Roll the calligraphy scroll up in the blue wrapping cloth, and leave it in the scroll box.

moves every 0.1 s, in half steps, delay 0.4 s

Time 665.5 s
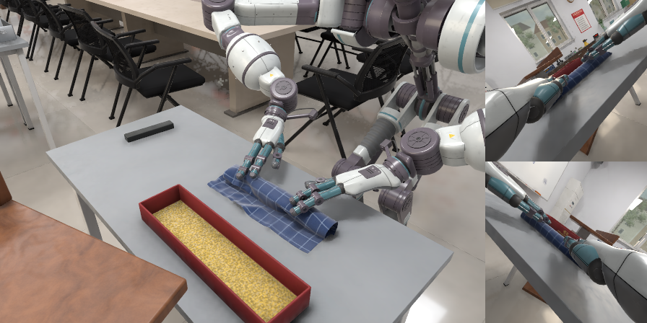C534 R514652462482592466458461418035t572628592i537678619m507689627e482569596 L553653417463592488588539529036t572372592i537322618m506311626e696567397

R487514490m500505491 L489512492i501504505
R487514490i500496504m500506489 L487512490
R487514490m500507488 L486512489
R487514490i500495505m500500499 L486514489
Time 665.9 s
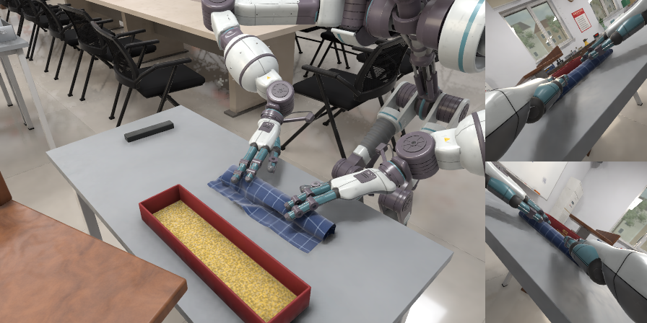C534 R511654460482592466457461418036t572628592i537678618m506690626e482568595 L550654414463592488588538529035t572372592i537323619m506311626e693567397

R487514490i500495506m500496506 L488514489
R492512494m500496507 L493512492
Rm500496506
Rm500497504 Li500505506
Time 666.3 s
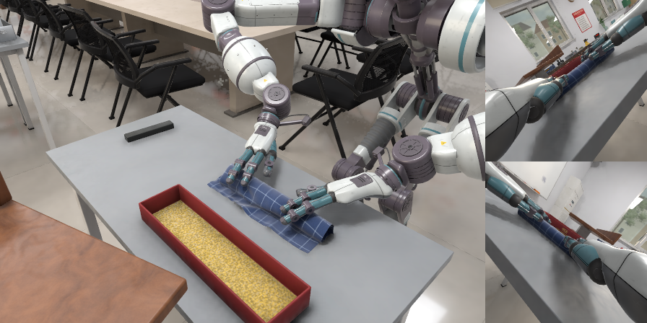C534 R508655457483592466457462418039t572628592i538678617m506696616e482569593 L547655412463592488587539529035t572372592i537322618m506311626e691568396

Ri500494507
Ri499494508
Ri499493508
Li500506507
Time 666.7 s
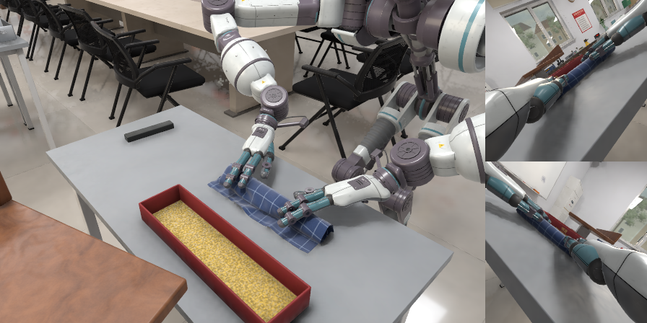C534 R507655457482592465457461418037t572628592i538679617m506691625e482570593 L546655411463592488587539529035t572372592i538322618m506311626e690568396

hold
Ri500493507
hold
Ri500494508
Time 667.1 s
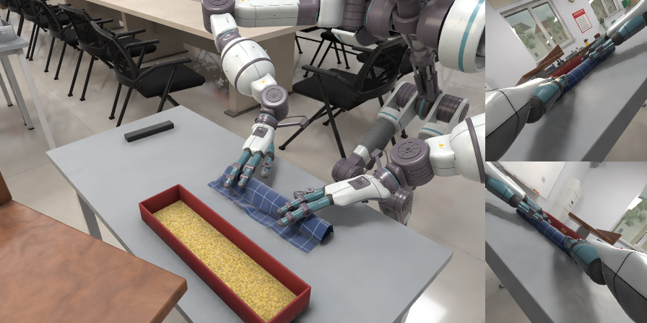C534 R507655457482592465457461419036t572628592i538678618m506690626e482570593 L546655411463592488587539529035t572372592i538322619m506311626e690568396

Ri499493508
Ri499493508
hold
hold
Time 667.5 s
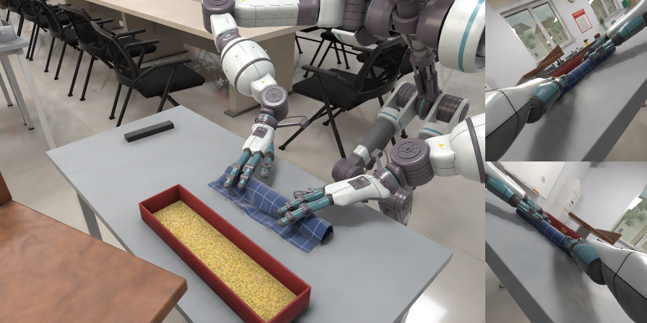C534 R507655457482592465457461418035t572628592i538677619m506690626e482570593 L546655411462592488587539529035t572372592i538322619m506311626e690568396

hold
hold
Ri500494507 Li499506506
hold
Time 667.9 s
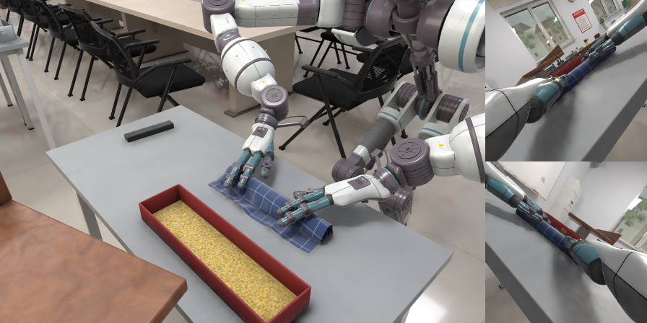C534 R507655457482592465457461419035t572628592i537677620m506690626e482570593 L546655411463592488587539529035t572372592i538323619m506311626e690568396

Ri500494507
Ri500494506 L500510500
R503510502 L503508502i500505506
R508508506i500494507e500488493 L510506507
R513504510 L514504511i501505505
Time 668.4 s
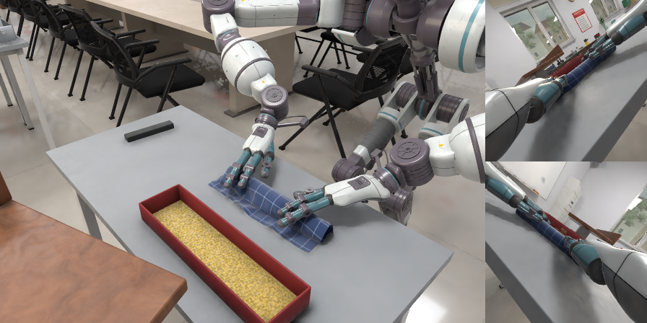C534 R507655457482592465457461419036t572628592i538678619m506690626e482570593 L546655411463592488587539529034t572372592i537324620m506311626e690568396

R514502511i500494507 L515504514i501504505
R518500513i500495506 L516502515
R522498517i500495505 L521498519
R523498520 L523498520i500504504
R518498516e501490498 L518498516
